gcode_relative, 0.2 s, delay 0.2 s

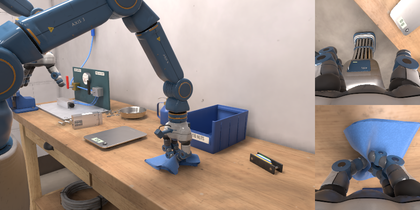R 305 -574 36, -1 -1 -100, 78 63 -2, 0, tips 0 -11 111, 15 10 113, -15 10 113. L 441 -82 256, 0 0 -100, 0 -100 0, 115, tips 0 72 116, 15 -71 117, -15 -71 117. Camera -481 -541 385, 97 4 -23, 4 -100 0

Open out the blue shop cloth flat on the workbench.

T1 G91 G1 X2.8 Y2.5 Z14.3
T1 M100 (thumb) 0.0 -0.7 1.3
T1 M100 (index) 0.1 0.7 1.4
